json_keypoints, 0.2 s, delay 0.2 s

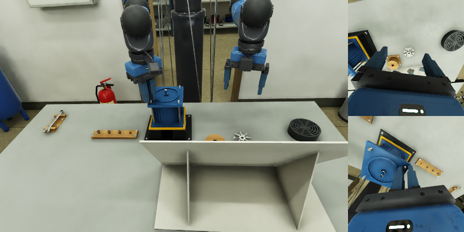R 504 -131 171, 0 0 -100, 64 -77 0, 14. L 460 171 169, 0 0 -100, 34 94 0, 94. Camera 1042 -4 525, -78 -7 -63, -5 100 -6
{"right": {"points": [504.3, -130.9, 290.8, 493.5, -118.0, 170.8, 515.2, -144.2, 170.8]}, "left": {"points": [459.9, 170.9, 288.9, 479.1, 224.5, 168.8, 440.6, 117.1, 168.9]}}

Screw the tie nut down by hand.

{"right": {"points": [506.5, -131.3, 291.8, 492.4, -122.0, 171.8, 520.7, -141.0, 171.9]}, "left": {"points": [459.7, 171.0, 289.1, 478.9, 224.6, 169.0, 440.4, 117.3, 169.1]}}
